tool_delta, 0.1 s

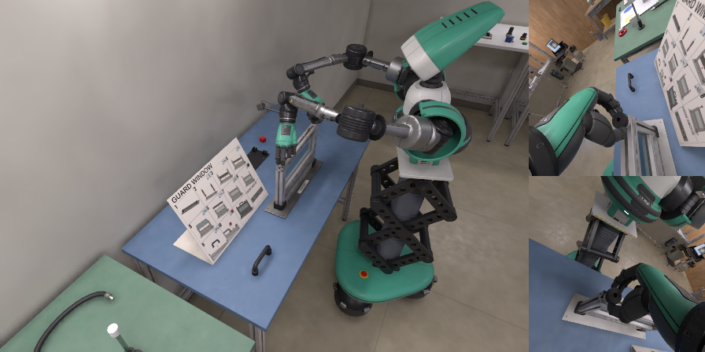R 213 763 1272, 0 100 0, 78 0 -63, 26, tips 14 27 124, 24 69 125, 6 68 125, -10 40 64, -22 39 58. L 55 763 985, 0 100 0, 12 0 99, 27, tips 15 -26 124, 24 -68 125, 6 -68 125, -9 -41 64, -21 -39 58. Base. Camera 1791, -1 65 76, 100 1 0

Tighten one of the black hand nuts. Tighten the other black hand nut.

R501500500500500508484t503526491i499486496m499486494r500500497l501500498 L500500499500500508484t503474490i498513496m500513495r500500497l501499497 B500500500
